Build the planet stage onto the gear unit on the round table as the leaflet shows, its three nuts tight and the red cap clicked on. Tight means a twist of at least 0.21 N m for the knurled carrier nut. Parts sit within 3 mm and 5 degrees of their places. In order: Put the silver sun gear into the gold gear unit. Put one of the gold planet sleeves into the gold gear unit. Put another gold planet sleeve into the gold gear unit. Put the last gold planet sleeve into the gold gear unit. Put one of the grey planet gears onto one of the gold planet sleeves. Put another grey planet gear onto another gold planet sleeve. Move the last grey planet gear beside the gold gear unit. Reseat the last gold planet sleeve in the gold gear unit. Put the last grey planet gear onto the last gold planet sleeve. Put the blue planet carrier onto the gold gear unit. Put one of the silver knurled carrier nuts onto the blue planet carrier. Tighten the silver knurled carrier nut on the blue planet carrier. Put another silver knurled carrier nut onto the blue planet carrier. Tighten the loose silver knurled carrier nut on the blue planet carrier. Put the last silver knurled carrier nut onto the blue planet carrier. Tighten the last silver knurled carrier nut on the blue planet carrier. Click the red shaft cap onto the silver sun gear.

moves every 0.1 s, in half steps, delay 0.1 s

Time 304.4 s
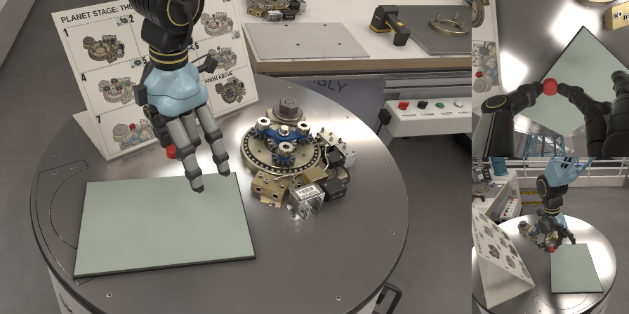C542 R478625393500600500568500427021t500476675i530605671m500521678r470605671e415479330

R608478550500508500500i500493504r500494503
R609484552502508499500
R609488552502510499500
R609494552502508499500r500498501
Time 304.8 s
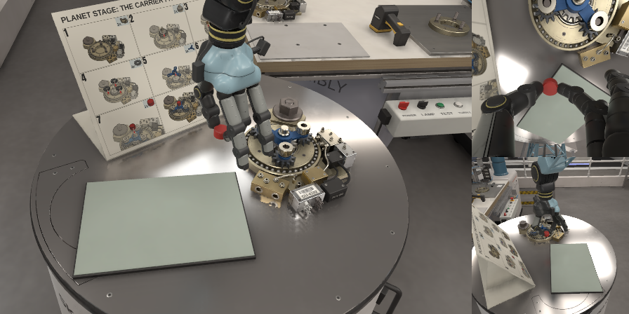C542 R500621403499600500564500423021t500476675i530597676m500521678r470597675e426488337

R611498551501508497500
R608504550501508497500
R600510548502508499500
R577524535502506499500
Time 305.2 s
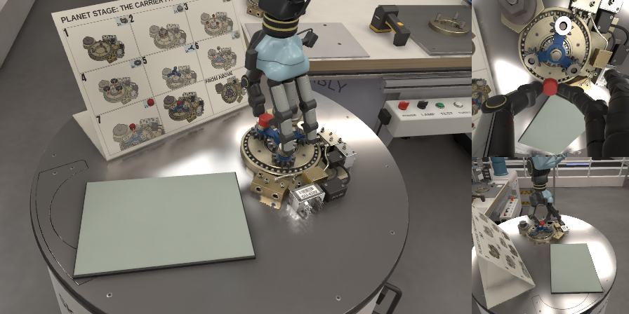C542 R523620414500600499559499419021t500476675i530597676m500521678r470596676e439502346

R546532522
R518522509
hold
hold
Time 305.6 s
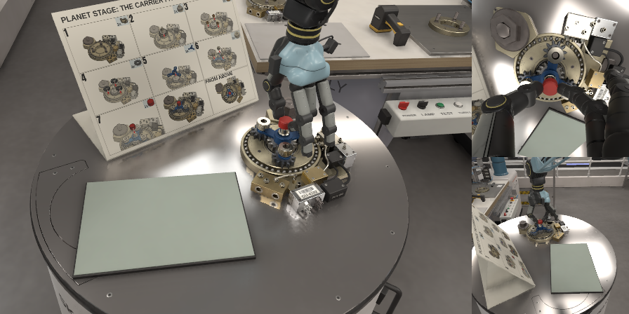C542 R531625418500600499558500418021t500476675i530597676m500521678r470596676e447513350

hold
hold
R497502499
hold
R497506499e494504506
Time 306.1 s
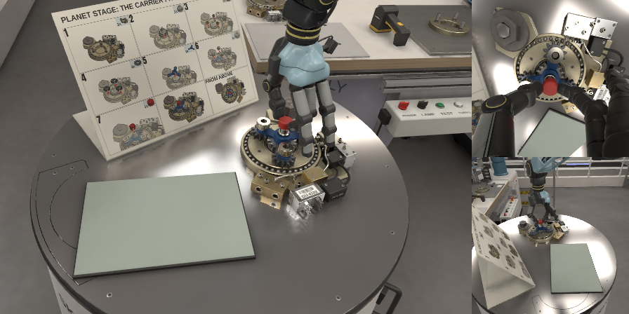C542 R531625418500600500558500418021t500476675i530597676m500521678r470596676e447513350

R499508498e497506509
R499512498
R502510499
R499512498
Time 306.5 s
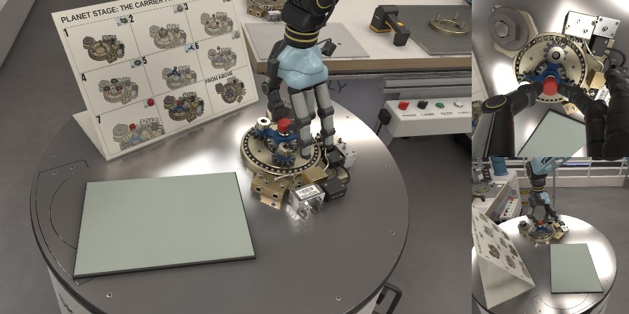C542 R531627418500600500558500418021t500476675i530597676m500521678r470596676e446513351

R500514500
R499512498
R499512498
R499514498
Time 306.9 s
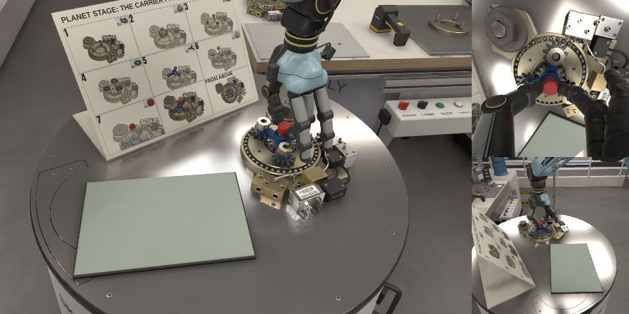C542 R531629418500600500558500418021t500476675i530597676m500521678r470596676e447514352

R499518498
R499520498
R499524498
Rt500526489m500460479r500499500
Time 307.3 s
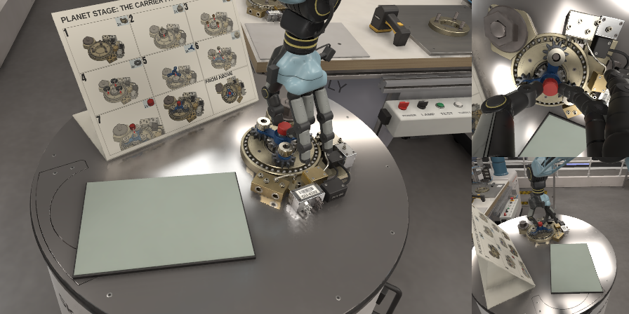C542 R531630418500600500558500418021t500476675i530597676m500521677r470596676e447515352

hold
hold
Rt500513496m500478492
R498520497t500499500m500499500r500501500
R498516497m500500501
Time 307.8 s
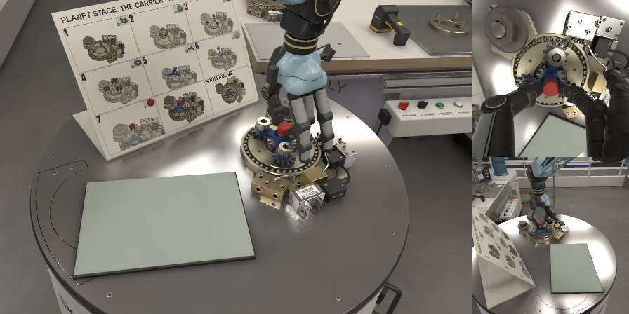C542 R531630418501600500558500418022t500476675i530597676m500522677r470595676e447515352

R499508498t500499500
R500478500m500500499
R499448498t500499500m500500499
R494418494t500495500i500502499m500504499r500502499
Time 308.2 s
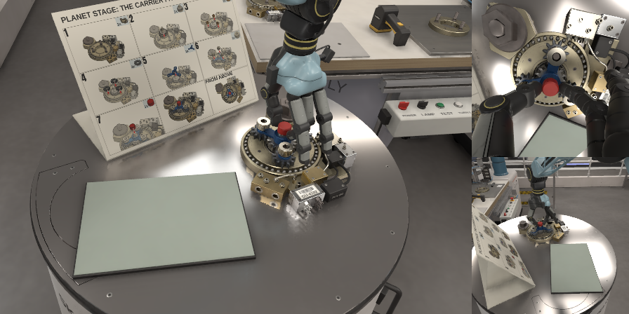C542 R531629418500600500558500418027t500474675i530597676m500524678r470596676e447515352

R487400487t500491500i500514492m500509500r500515492
R473394475t500488501i500520487m500512501r500520488
R457404457t500492501i500520486r500520487
R440424444i500514489m500505500r500512491
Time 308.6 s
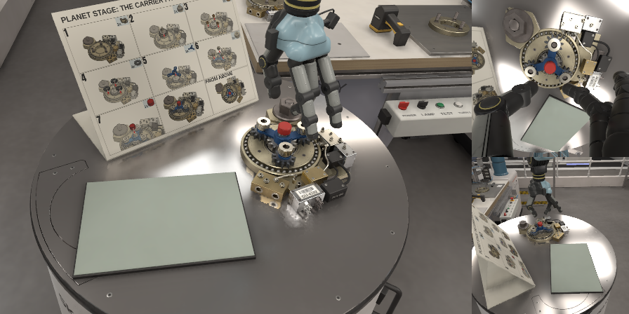C542 R527609414501600500557500418044t500465675i530612667m500533678r470611668e442505347

R432446438i500509493r500510492
R438470443
R452486453i500503498r500504496
R473496475i500501499r500502498
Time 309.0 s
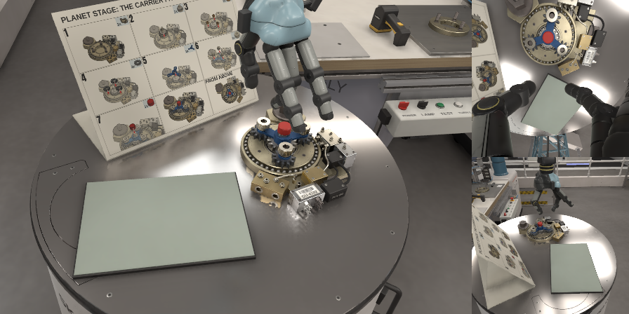C542 R515599403501600501558500418050t500463676i530624658m500536678r470624658e430489336

hold
Rr500505496
Ri500504497
Ri500503497r500502498
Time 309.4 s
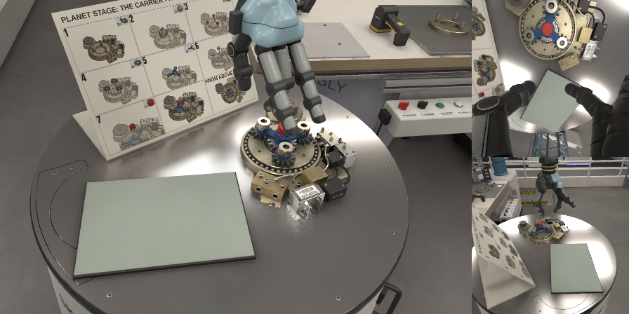C542 R513599401500600500558500418050t500463676i530621660m500536678r470624658e428486334

Ri500503497
hold
hold
hold
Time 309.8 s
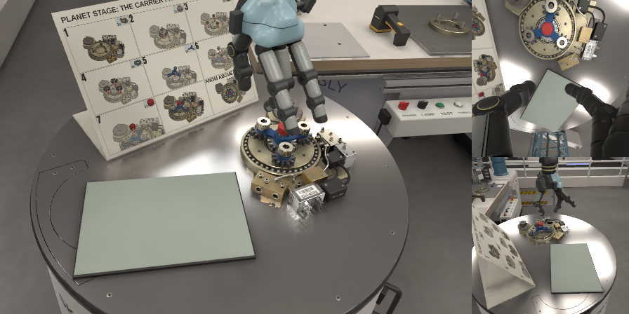C542 R513599401500600500558500418050t500463676i530624657m500536678r470625657e428486334

hold
hold
hold
hold
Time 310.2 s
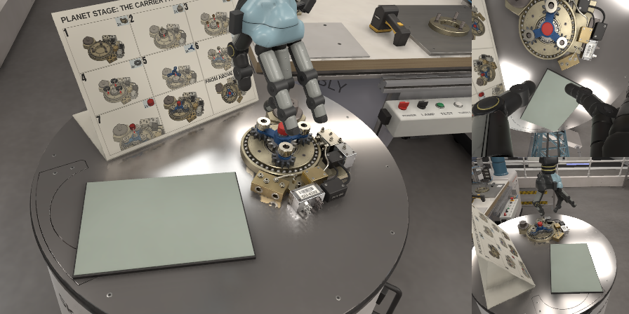C542 R513599401500600500558500418050t500463676i530624657m500536678r470625657e428486334

hold
